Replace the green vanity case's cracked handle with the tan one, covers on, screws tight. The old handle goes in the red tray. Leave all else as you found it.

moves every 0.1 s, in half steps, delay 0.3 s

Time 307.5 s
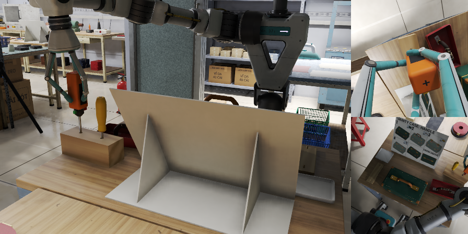C518 R427564478506600506597493524030t500491695i524484693m497526695e468500550

R504510502
R504510502
R506510504
R506510504
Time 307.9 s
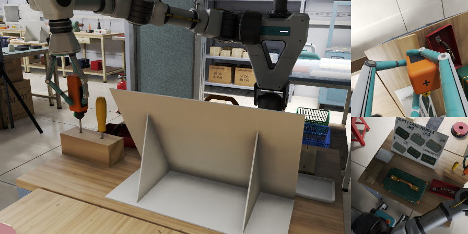C518 R427566478506600505597493524030t500491695i524484693m497526695e468500550

R506510504
R504510502
R504510502
R506508502
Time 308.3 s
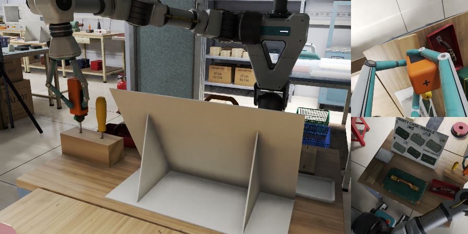C518 R427569478506600505597493524030t500491695i524484693m497526695e468502551

R506508502
R506508502
R506508502
hold
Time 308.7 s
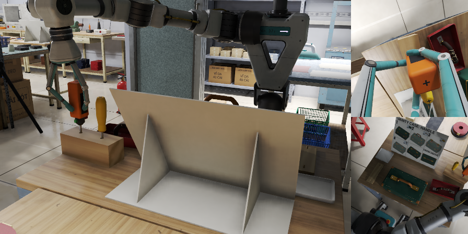C518 R427571478506600505597493524030t500491695i524484693m497526695e467502551

hold
R504494502
hold
Rt499516493i469512494m515465487
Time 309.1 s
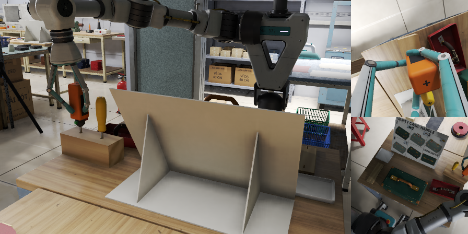C518 R428572478506600505597493524030t500491695i524484693m497526695e467503551

hold
hold
hold
R504496502496468498500t499510496i482502497m514484493
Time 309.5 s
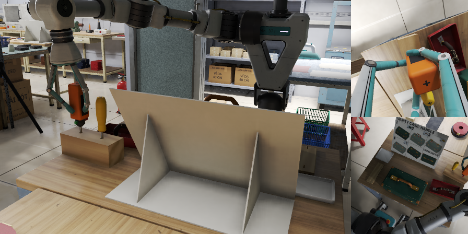C518 R428572478506600506597493524030t500491694i524484693m497526695e467503551

R504496504494434496500t500502499i497501500m502496499
R504498504492406494500t500499500i500501500m499500500
R504498504492396494500t500498500i501501500m497499500
R504498502492394494500t500498500i500501500m498499500
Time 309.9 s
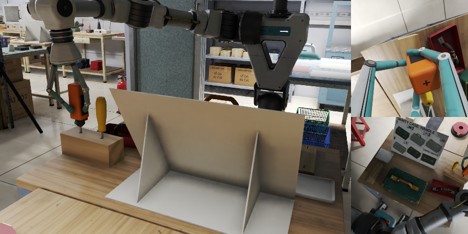C518 R427572478506600505595493531031t500491694i524484693m498527695e467503551

R502498502492398494500t500497500i501501500m499499500
R502498502494424496500t500489502i503512502m493498501
Rt500481503i508521504m484496502
Rt500476504i510526505m478499502
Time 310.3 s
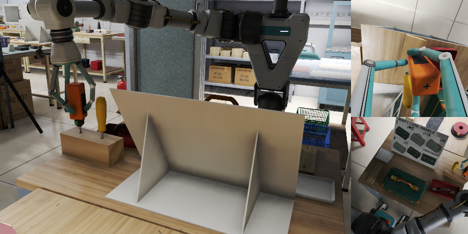C518 R427572479507600504564492576035t500488695i526485694m491529696e467504551

Rt500481503i510523504m474495502
Ri504515502m486496501
Rt500496500m496496500
Rt500498500i499503500
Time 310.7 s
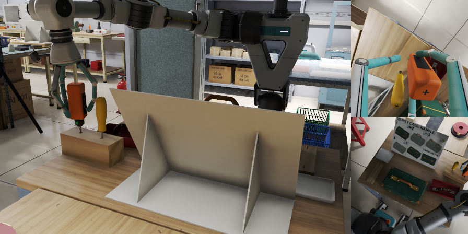C518 R426572479507600504542493590060t500465698i535509698m471526699e467504551

Rm502499500
Ri500501500
Ri500501500
hold
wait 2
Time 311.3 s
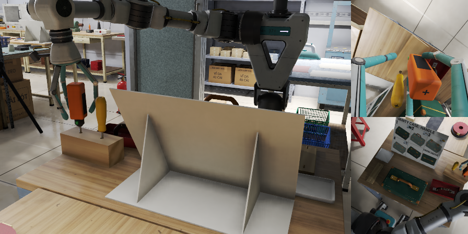C518 R426572479507600504542493590072t500458699i536521700m463521699e467504551

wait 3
R502498502500496500500
R502498504498492502500
R504500506498486502500
R506500510496480504500
R508500514496472504500
R508502514496466504500
R508502516494462504500
